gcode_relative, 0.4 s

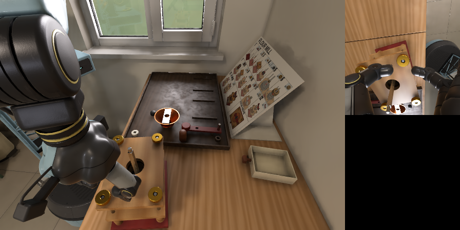R 695 -100 1020, 0 0 -100, -94 -33 0, 38, tips 0 -32 158, 30 125 157, 0 30 160, -30 125 157. Camera 912 -141 1364, -46 60 -66, 81 59 -3

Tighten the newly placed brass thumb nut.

G91 G1 X2.0 Y-4.6 Z0.9 A0.0 B0.1 C17.1 S38.0
